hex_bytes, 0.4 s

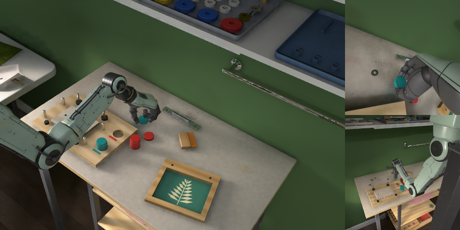R -61 1111 1136, -2 100 -1, 92 2 39, 36, tips 20 27 149, 30 82 150, 8 81 150, -14 51 70. Base. Camera 1148, 4 69 72, 100 -5 0

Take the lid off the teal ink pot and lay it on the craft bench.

8248598E37EE8067FED228008008008008008008008008008057F6817800800800
